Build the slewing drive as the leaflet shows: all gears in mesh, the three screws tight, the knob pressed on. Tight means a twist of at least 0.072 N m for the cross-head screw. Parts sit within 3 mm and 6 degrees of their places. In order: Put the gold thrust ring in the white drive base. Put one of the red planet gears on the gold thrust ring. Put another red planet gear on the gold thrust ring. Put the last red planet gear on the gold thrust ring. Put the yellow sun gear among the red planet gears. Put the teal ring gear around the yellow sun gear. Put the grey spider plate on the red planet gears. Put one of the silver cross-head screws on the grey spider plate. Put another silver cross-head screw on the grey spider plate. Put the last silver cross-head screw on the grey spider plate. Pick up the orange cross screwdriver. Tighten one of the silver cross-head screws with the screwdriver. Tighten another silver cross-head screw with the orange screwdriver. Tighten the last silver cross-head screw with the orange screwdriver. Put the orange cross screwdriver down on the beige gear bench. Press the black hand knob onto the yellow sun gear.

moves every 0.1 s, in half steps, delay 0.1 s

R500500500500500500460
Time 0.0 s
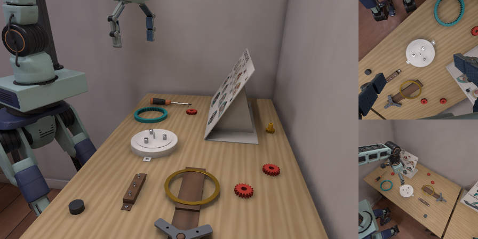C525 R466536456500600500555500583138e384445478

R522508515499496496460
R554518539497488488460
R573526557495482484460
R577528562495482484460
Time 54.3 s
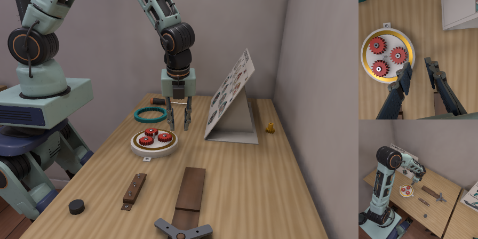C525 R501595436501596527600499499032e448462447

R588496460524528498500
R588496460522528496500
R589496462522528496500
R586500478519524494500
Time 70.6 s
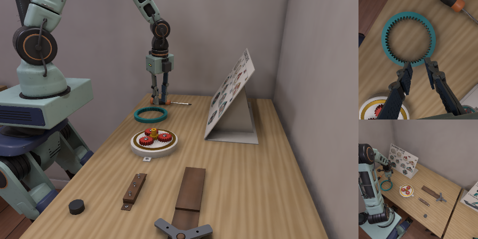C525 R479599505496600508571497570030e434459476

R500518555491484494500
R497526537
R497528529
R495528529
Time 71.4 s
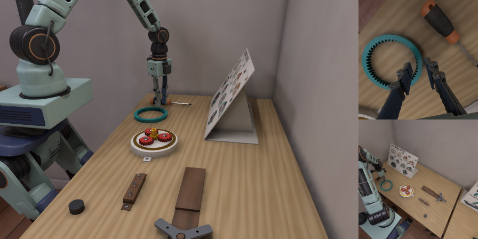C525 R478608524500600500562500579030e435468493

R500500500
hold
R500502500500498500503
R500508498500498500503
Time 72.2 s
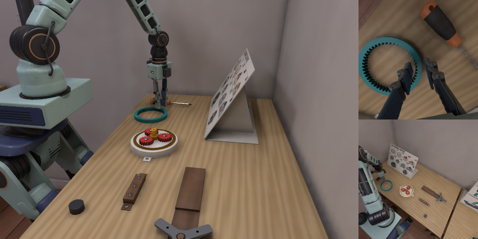C525 R478612524500600500561500579028e436470494

R498520498
hold
R500502500
hold
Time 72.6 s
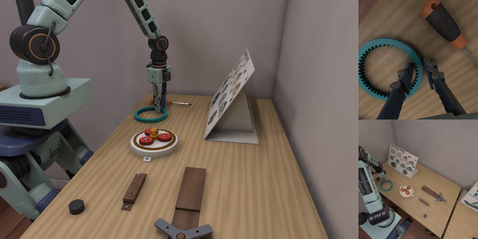C525 R477616524500600500561500579028e438472496

hold
R500500500500500500481
hold
hold
hold
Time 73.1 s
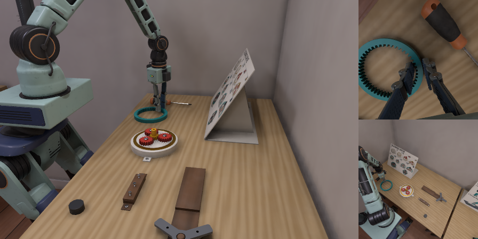C525 R477616524500600500561500579017e438472496

hold
hold
hold
hold
R500494500
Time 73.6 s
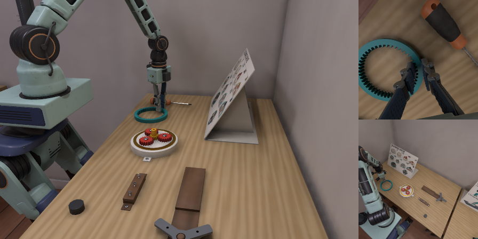C525 R477616524500600500561500579016e438472496

R500486500
R500482500
R500480500
R503462491
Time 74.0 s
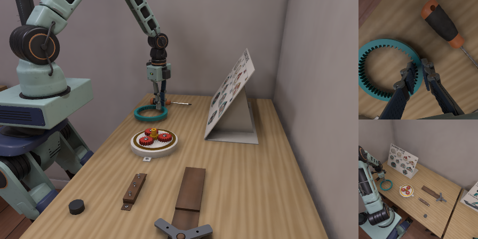C525 R477613524500600500561500579016e437471495

R503442481
R504436475
R505440471
R509460458
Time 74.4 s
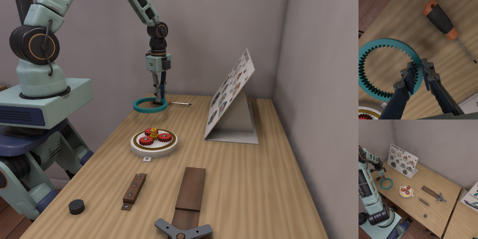C525 R478601520501600501561499579016e432464489

R512482441498502500500
R514492430498504500500
R513492428
R512492433500504502500
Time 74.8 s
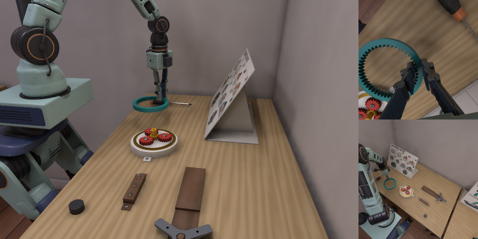C525 R481596507501600500563500578016e431459481

R512492433
R512490431498504500500
R512490433
R511494435
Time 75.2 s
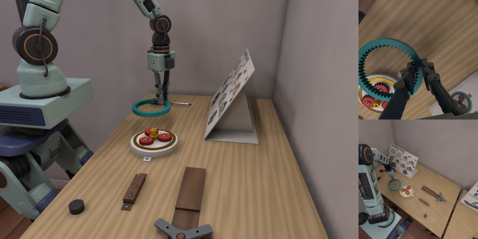C525 R483595492500600500565500576016e431456473

R511498437
R511500437
R511500439
R509502439
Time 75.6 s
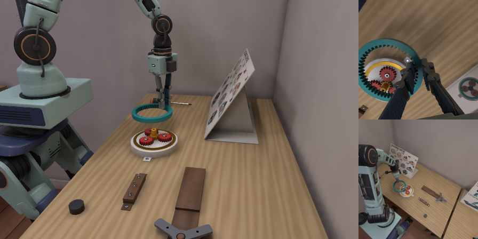C525 R485594478500600500565500576016e432455467

R509502437
R509500439
R510502443
R507510460
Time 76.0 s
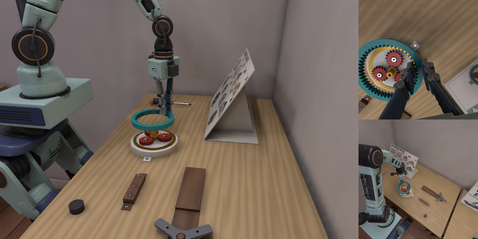C525 R487595464500600500565500576016e434454462

R504518477
R500524490
R499526496
R500528500
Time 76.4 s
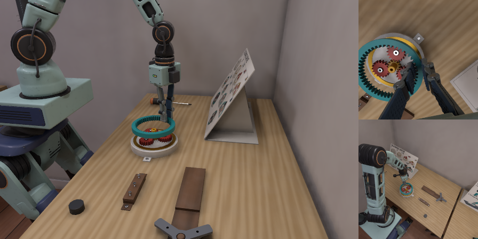C525 R488599459500600500565500576016e437456460

R500526502
R498516500
hold
hold
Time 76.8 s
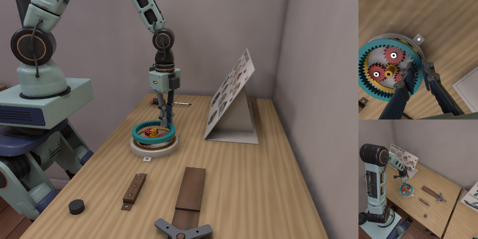C525 R488603460500600500565500576016e441459460

R500498500
hold
R502500500
R502504500
R502504500500502500500
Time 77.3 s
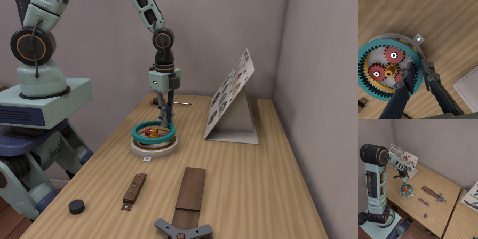C525 R488604460500600500565500576016e441459460

R500504500
R500504500
R500504500
R500504500
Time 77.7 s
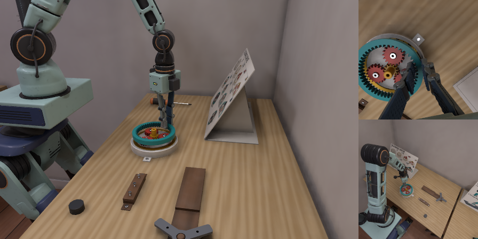C525 R488605460500600500565500576016e442459460

R500504500
R500504500
R500504500
R500504500
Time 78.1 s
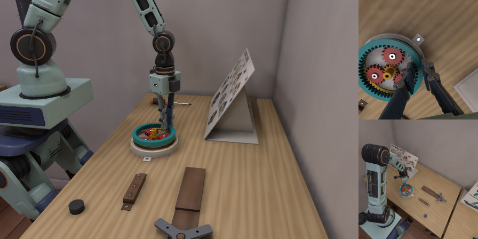C525 R488606460501600500565500576016e443460461

R500504500
hold
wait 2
R500502500
R500504500
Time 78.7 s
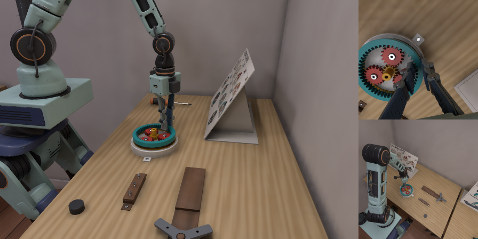C525 R488606459501600500565500576016e444460461

R500506500
R500506500
R500506500
R500506500
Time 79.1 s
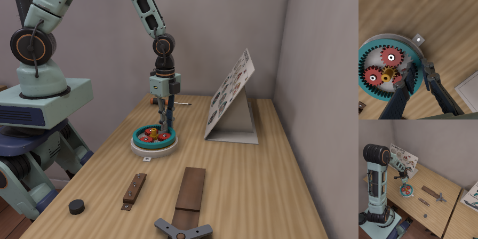C525 R488608459500600500565500576016e445461461

hold
hold
R500502500500500500515
R500502500500500500508
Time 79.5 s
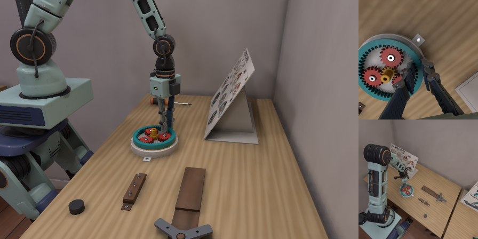C525 R488608459500600500565500576016e445461461

hold
hold
hold
hold
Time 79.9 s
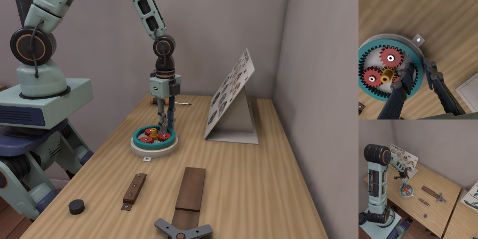C525 R488609459500600500565500576025e445461461

hold
hold
R500490500
R500482500
R498478500
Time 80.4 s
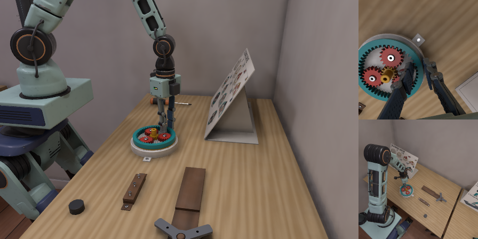C525 R488608459500600500565500576025e445461461

R500478500
R504474497
R507470495
R509468492
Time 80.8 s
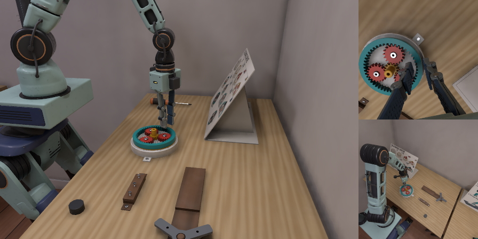C525 R488603459500600500565500576025e441458460

R508470488500498500513
R514480463500488500500e496494487
R520488431500480500500
R525494416500476500500
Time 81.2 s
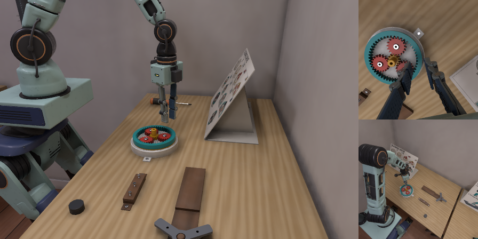C525 R491596455501600500562500578036e438456458

R525496414500474500500
R523496416498474500500
R524494418498474500500
R523494416500474500500
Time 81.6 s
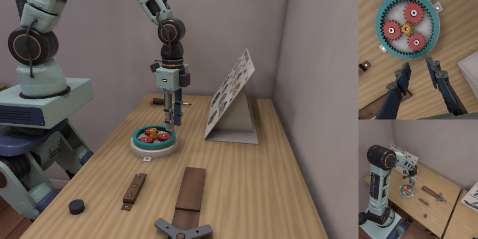C525 R496595436500600500546500589038e441457449

R523496414500474500500
R518500411500474500500
R514504408498472500500
R513506402498472498500
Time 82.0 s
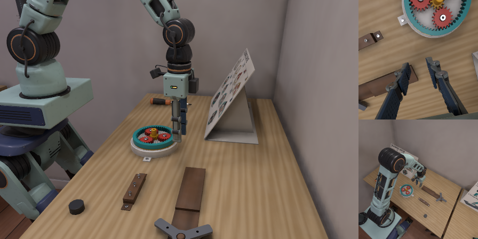C525 R501594417500600501528499596038e444460439

R515506402500472498500
R512506400500472500500
R512506400500470500500
R513506402500470498500
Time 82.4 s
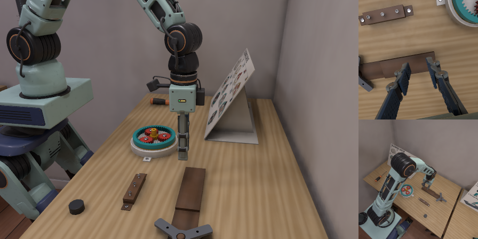C525 R503596396500600501506499600038e448465426

R512506400498472498500
R514506400498472498500
R515506402500472500500
R512506400500472500500
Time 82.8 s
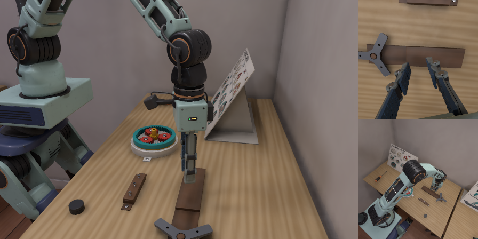C525 R506597374500600500484500599038e450472413

R511510406498474498500
R509522429498482498500
R508534456
R509540470
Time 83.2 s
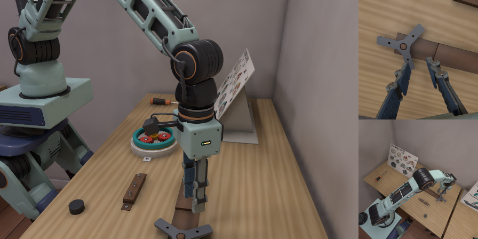C525 R509600354500600501466499594038e451482401

R507538472
R503524483
hold
hold
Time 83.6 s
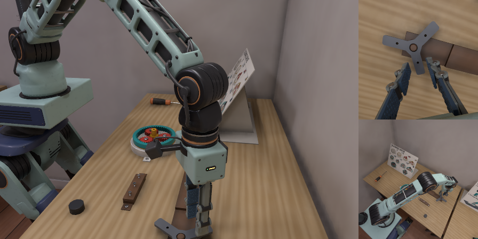C525 R510607349500600500465500594038e454489397

hold
hold
R502508500500500500494
R502516500
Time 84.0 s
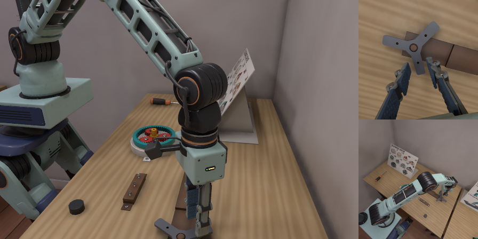C525 R510607349500600500466500594038e454488397

R500522500
R500520500
R500518500
R500516500
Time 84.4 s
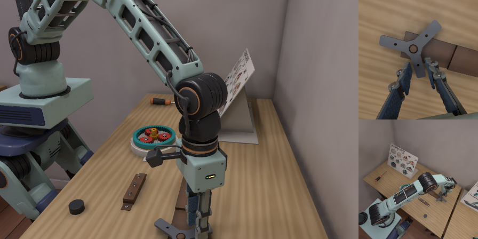C525 R510612349500600500465500594032e455491396

R500510500
hold
hold
R500500500500500500484
hold
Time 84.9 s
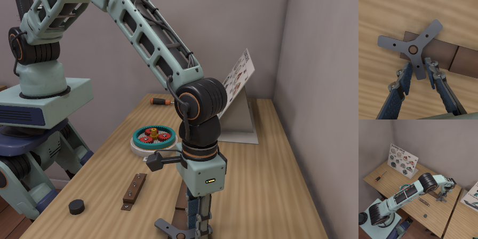C525 R510613349500600500465500594031e455492396

hold
hold
hold
hold
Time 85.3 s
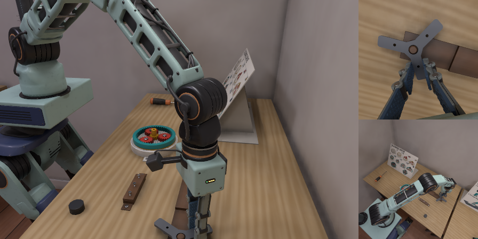C525 R510613349500600500465500594022e455492396

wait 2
R500496500
R500492500
R500490500
R500490500
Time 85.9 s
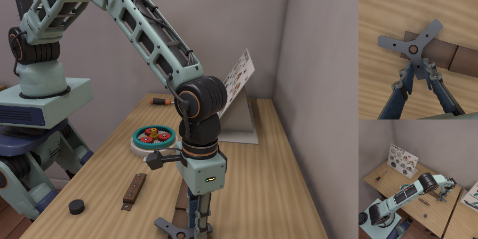C525 R510612349500600500465500594022e455491396

R500490500
R500488500
R499480506
R496468513
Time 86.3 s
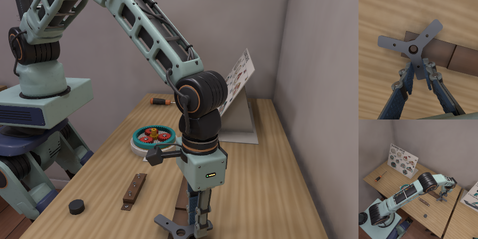C525 R510610349500600500465500594022e454490396

R497462515
R495464519500502500500
R491474542502506500500
R486480568500510500500
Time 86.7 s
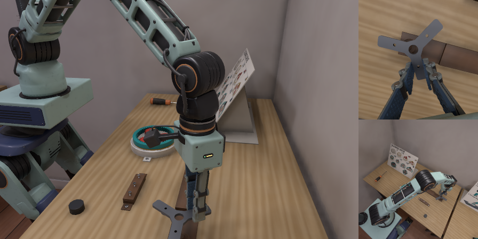C525 R509602353501600500467500594022e452484400

R484484580500512502500
R484486580500514502500
R482488580502514502500
R482486580502512502500
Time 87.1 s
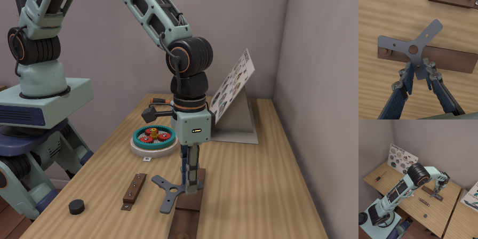C525 R506599370501600500476500597022e450474409

R484486580500512502500
R482488580500512500500
R480492579500514500500
R477498577502514502500
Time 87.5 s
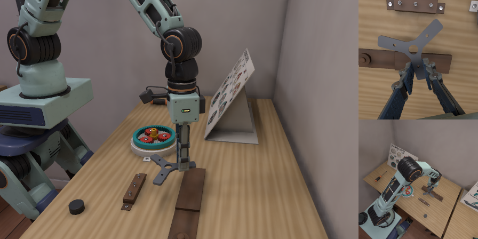C525 R502596388501600499485501599022e446466420

R478502579502514502500
R478502579500514502500
R478500581500514500500
R478500579502514500500
